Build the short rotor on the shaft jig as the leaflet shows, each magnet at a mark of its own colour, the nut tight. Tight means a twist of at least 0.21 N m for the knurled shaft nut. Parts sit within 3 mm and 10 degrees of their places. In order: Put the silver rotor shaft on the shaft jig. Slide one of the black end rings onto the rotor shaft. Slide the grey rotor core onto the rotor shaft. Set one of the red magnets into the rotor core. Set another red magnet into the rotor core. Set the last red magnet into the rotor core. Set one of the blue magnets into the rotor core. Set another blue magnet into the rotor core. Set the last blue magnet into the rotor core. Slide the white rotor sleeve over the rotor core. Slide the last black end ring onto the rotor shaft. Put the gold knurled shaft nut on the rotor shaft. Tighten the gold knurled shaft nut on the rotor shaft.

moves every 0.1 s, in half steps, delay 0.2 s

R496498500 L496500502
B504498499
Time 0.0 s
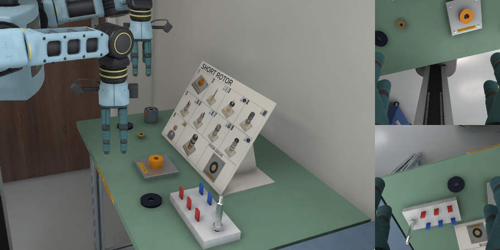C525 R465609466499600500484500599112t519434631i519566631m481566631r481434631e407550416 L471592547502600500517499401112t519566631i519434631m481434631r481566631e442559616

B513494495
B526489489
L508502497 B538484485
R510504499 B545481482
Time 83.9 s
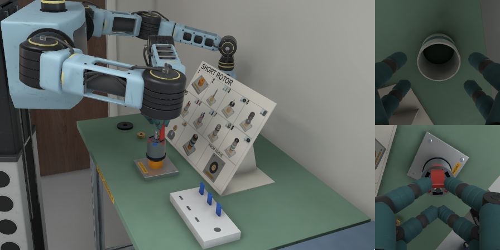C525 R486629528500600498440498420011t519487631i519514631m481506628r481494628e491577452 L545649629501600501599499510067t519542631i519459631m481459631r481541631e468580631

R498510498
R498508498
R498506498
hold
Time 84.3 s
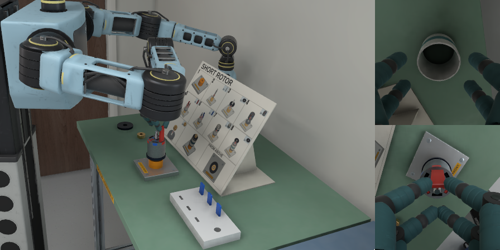C525 R486630528500600498440498420011t519487631i519514631m481506628r481494628e491578452 L545649629501600501599499510067t519542631i519459631m481459631r481541631e468580631

hold
hold
R498508498
R498520498
R498530498
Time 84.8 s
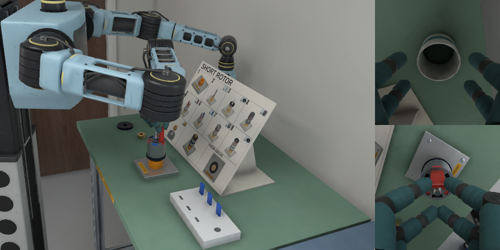C525 R486631528500600498440498420011t519487631i519514631m481506628r481494628e491578452 L545649629501600501599499510067t519542631i519459631m481459631r481541631e468580631

R496532498
R496530498
R496526497t500509496i500484493m500492496r500508496
R498516496t500503499i500494498m500497499r500503499
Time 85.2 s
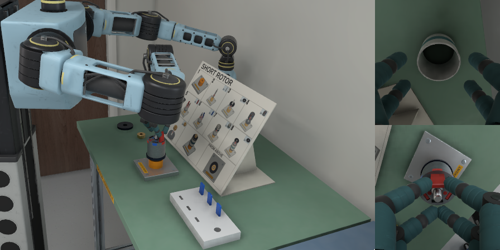C525 R486636528500600498440498420011t519487631i519514631m481506628r481494628e490581452 L545649629501600501599499510067t519542631i519459631m481459631r481541631e468580631

Rt500499500i500501500m500501500r500499500
Rt500497500i500503500m500503500r500497500
Rt500495500i500505500m500505500r500495500
Rt500492500i500508500m500511502r500489502
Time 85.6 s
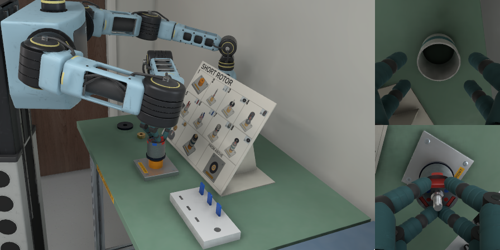C525 R486639528500600498440498420014t519485631i519516631m481507628r481493628e490582452 L545649629501600501599499510067t519542631i519459631m481459631r481541631e468580631

Rt500494500i500505500m500511502r500489502
Rm500510502r500490502
hold
Rm500504501r500496501
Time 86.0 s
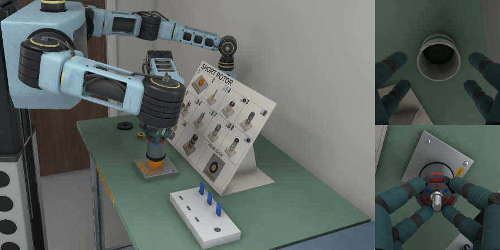C525 R486639528500600498440498420028t519478631i519522631m481517630r481483630e490582452 L545649629501600501599499510067t519542631i519459631m481459631r481541631e468580631

hold
hold
R500476496500498500500
R505454489500494500500t500498500i500502500m500503500r500497500
R517444474502480500500
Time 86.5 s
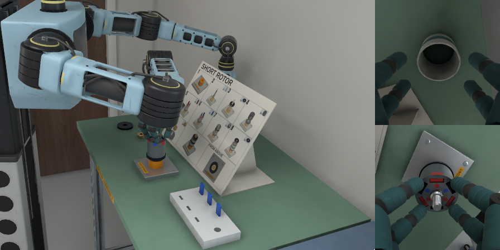C525 R485639528500600498440498420028t519478631i519522631m481521631r481479631e490581452 L545649629501600501599499510067t519542631i519459631m481459631r481541631e468580631

R529452456502468500500m500502500
R537474443502458500500
R543494438502456500500
R543512436500454500500
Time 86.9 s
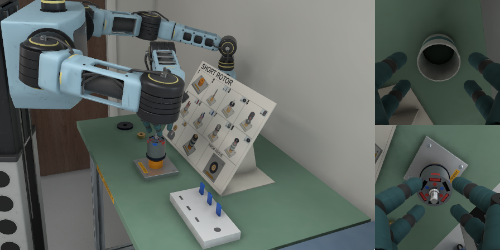C525 R489630524500600499451499413032t519476631i519524631m481524631r481476631e489577445 L545649629501600501599499510067t519542631i519459631m481459631r481541631e468580631

R542522434500454500500
R540530435500452498500
R541536437500452498500
R541538437500452498500
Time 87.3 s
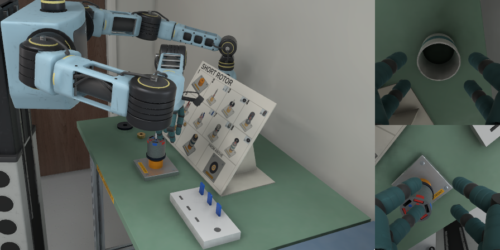C525 R497632513500600500477500403032t519476631i519524631m481524631r481476631e484577435 L545649628501600501599499510067t519542631i519459631m481459631r481541631e468580631

R543540436500452500500
R545542436500452498500
R543542436500452498500
R541542439500454498500
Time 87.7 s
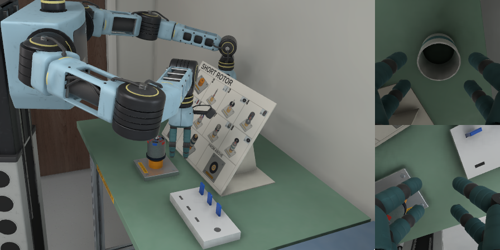C525 R504639502500600500506500400032t519476631i519524631m481524631r481476631e479579428 L545649628501600501599499510067t519542631i519459631m481459631r481541631e468580631

R539540441500458498500e484500482
R531538454500466500500
R522534467500476500500
R512522482500486498500
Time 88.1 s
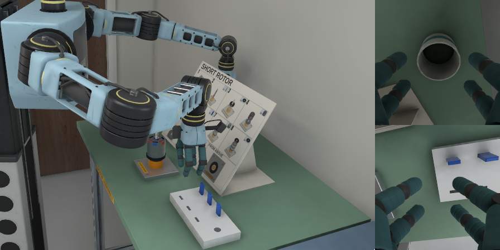C525 R512647491501600500532500405032t519476631i519524631m481524631r481476631e476579424 L545649628501600501599499510067t519542631i519459631m481459631r481541631e468580631

hold
R500502498
hold
hold
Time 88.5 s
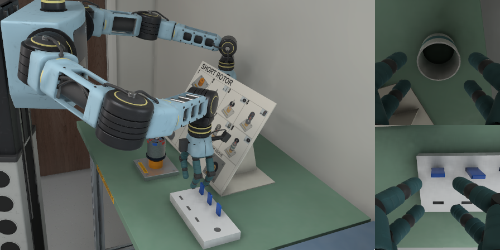C525 R514650488501600500540500409032t519476631i519524631m481524631r481476631e475580424 L545649628501600501599499510067t519542631i519459631m481459631r481541631e468580631

hold
hold
R498498502
hold
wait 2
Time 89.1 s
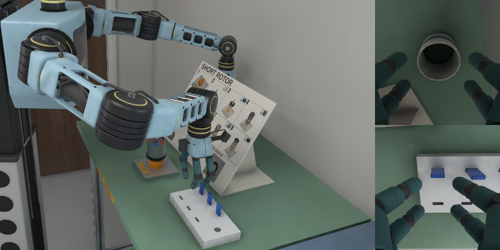C525 R514650488501600500540500409032t519476631i519524631m481524631r481476631e475580424 L545649628501600501599499510067t519542631i519459631m481459631r481541631e468580631

R500510500t500501500i500499500
R502520500500502500500t500504499i500493498m500494498r500506499
R502528500t500503500i500497500m500497500r500503500
R500524500t500504499i500493498m500493498r500507498
R498516500t500499501i500501501m500501501r500499501
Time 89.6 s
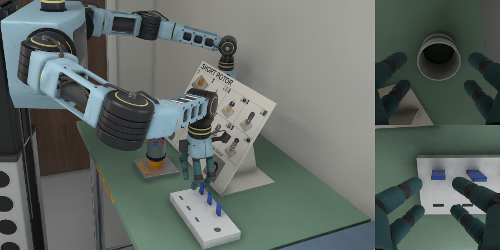C525 R515653489501600500540500408027t519478631i519521631m481522630r481478630e476581425 L545649628501600501599499510067t519542631i519459631m481459631r481541631e468580631

R498506500500500500500t500504499i500493499m500494499r500506499
Rt500500501i500502501m500502501r500498501
Rt500505501i500496501m500496501r500504501
Rt500503501i500497501r500503501
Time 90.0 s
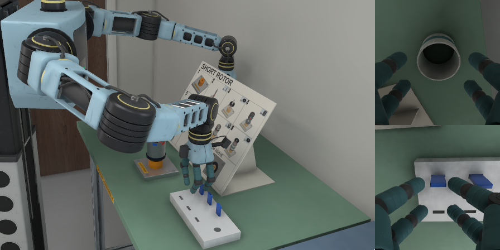C525 R515655489501600500540500408021t519480630i519518630m481518630r481482630e476582425 L545649628501600501599499510067t519542631i519459631m481459631r481541631e468580631

Rt500505500
Rt500506500i500495500m500495500r500505500
Rt500502499i500498499m500498499r500502499
Rt500505498i500490496m500492497r500508497
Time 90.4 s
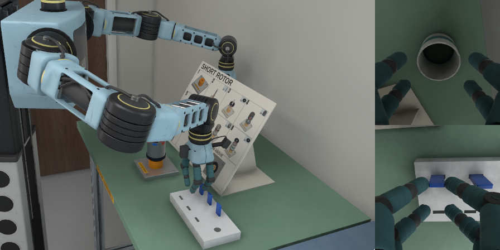C525 R515655489501600500540500408015t519484631i519515631m481516631r481484631e476582425 L545649628501600501599499510067t519542631i519459631m481459631r481541631e468580631

Rt500509495i500483492m500486494r500514494
Rt500513494i500479490m500483492r500517492
Rt500512495i500481491m500488494r500512494
Rt500512495i500480491m500490495r500510495
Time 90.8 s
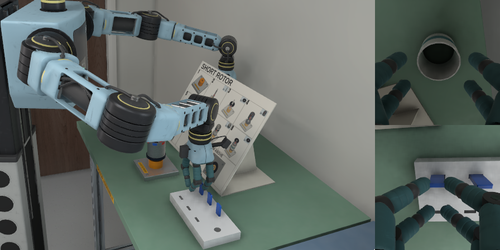C525 R515655489501600500540500408012t519486631i519514631m481507628r481493628e476582425 L545649628501600501599499510067t519542631i519459631m481459631r481541631e468580631

R498498498
R498492498
R498482498
R498466498
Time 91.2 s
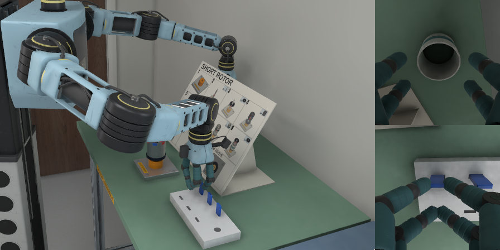C525 R515655488501600500540500408011t519486630i519514631m481506628r481494628e476582425 L545649628501600501599499510067t519542631i519459631m481459631r481541631e468580631

R498454498
R498452498
R498460498
R500474498
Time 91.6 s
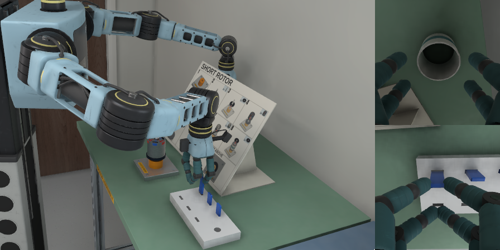C525 R515649488501600500540500408011t519486630i519514631m481506628r481494628e475580424 L545649628501600501599499510067t519542631i519459631m481459631r481541631e468580631

hold
hold
hold
R488488514
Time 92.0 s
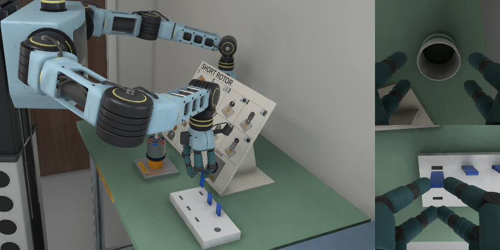C525 R515645488501600500540500408011t519486630i519514631m481506628r481494628e475578423 L545649628501600501599499510067t519542631i519459631m481459631r481541631e468580631

R476476531500500498500
R458460553502500496500
R444448569
R435438580502502496500
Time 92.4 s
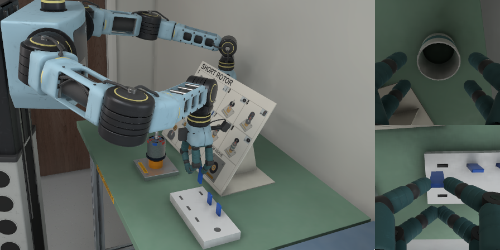C525 R512642493502600500540499408011t519486630i519514631m481506628r481494628e477578425 L545649628501600501599499510067t519542631i519459631m481459631r481541631e468580631

R434432587502502496500
R434432589502502496500e541474555
R434436589502500496500
R434440589
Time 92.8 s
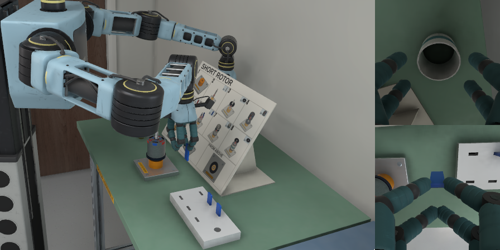C525 R501631507505600501539499408011t519486630i519514631m481506628r481494628e482575432 L545649628501600501599499510067t519542631i519459631m481459631r481541631e468580631

R432448589502500498500
R436474584
R443504575
R461530547502500500500
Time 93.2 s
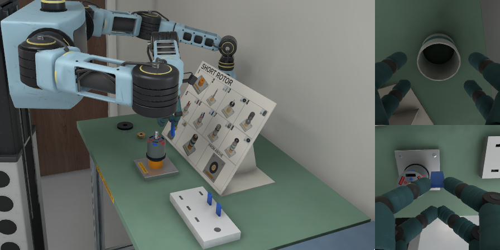C525 R490622523507600501538498408011t519486630i519514631m481506628r481494628e489571446 L545649628501600501599499510067t519542631i519459631m481459631r481541631e468580631

R480542521
R494536501
R497524494
hold
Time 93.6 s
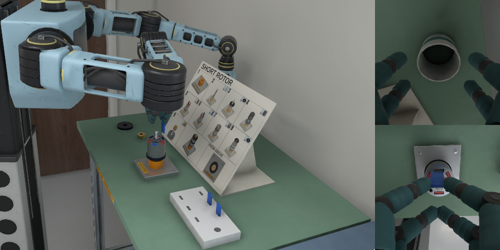C525 R485628529507600502538499408011t519486630i519514631m481506628r481494628e491574452 L545649629501600501599499510067t519542631i519459631m481459631r481541631e468580631

R498504498
hold
hold
hold
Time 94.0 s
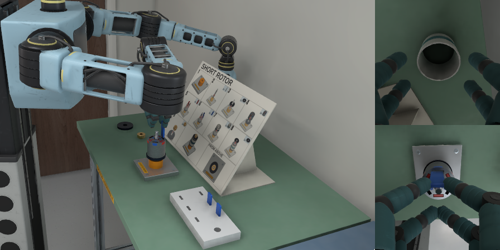C525 R485630529507600502538499408011t519486630i519514631m481506628r481494628e491574452 L545649629501600501599499510067t519542631i519459631m481459631r481541631e468580631

hold
hold
hold
R500498496
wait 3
R498502496
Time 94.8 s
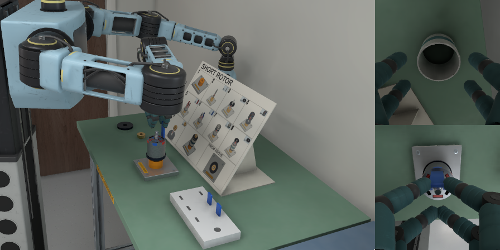C525 R485630529507600502538499408011t519486630i519514631m481506628r481494628e491574451 L545649629501600501599499510067t519542631i519459631m481459631r481541631e468580631

R496506497
R496508497
R498508496
R498506496
R498506496
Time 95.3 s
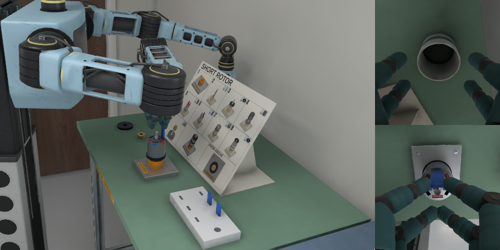C525 R485631528507600502538499408011t519486630i519514631m481506628r481494628e491575451 L545649629501600501599499510067t519542631i519459631m481459631r481541631e468580631

hold
hold
R498500498
hold
